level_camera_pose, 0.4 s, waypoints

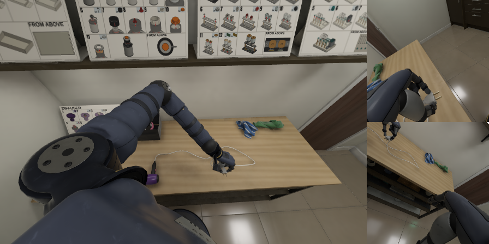R 543 564 -160, 0 100 0, 13 0 99, 96, tips 15 -12 123, 21 106 124, 4 106 125, -13 107 122, -28 104 102. L 224 676 241, 3 98 -19, -100 3 -1, 11, tips 16 -29 124, 15 -65 125, 7 -45 63, -10 -43 56, -22 -42 50. Base. Head 37 49. Camera 846, 0 75 66, 100 0 0
R636641210500600500513500599096t500500500i500500500m500500500r500500500l500500500 L556669310503598481400503499011t500500500i500500500m500500500r500500500l500500500 B500500500 E500500

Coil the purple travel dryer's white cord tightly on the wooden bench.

L550676311500599487403503525000t500489497i502512497l501501501
